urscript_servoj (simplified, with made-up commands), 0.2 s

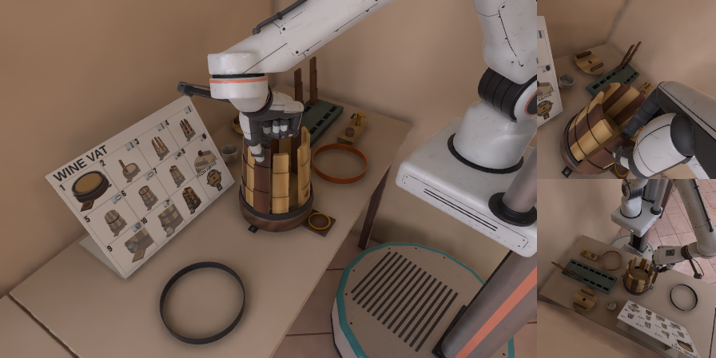R joints -64 33 84 -63 109 102, 396 433 1028, 0 -2 -100, 41 -91 2, 0, tips 23 50 176, 24 77 179, 9 64 89, -14 61 79, -31 59 72. Torso joints 573. Camera -69 865 1533, 53 -51 -68, -69 -72 0
servoj([-1.1251, 0.5715, 1.4731, -1.0972, 1.9085, 1.7794])
rq_move(255)
set_thumb([0.023, 0.050, 0.176])
set_index([0.024, 0.077, 0.179])
set_middle([0.009, 0.064, 0.089])
set_ring([-0.014, 0.061, 0.079])
set_little([-0.031, 0.059, 0.072])
set_torso([0.573])

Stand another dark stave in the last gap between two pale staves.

servoj([-1.1219, 0.5737, 1.4805, -1.1005, 1.9105, 1.7829])
set_thumb([0.026, 0.065, 0.171])
set_index([0.026, 0.062, 0.173])
set_ring([-0.015, 0.060, 0.080])
set_little([-0.031, 0.059, 0.073])
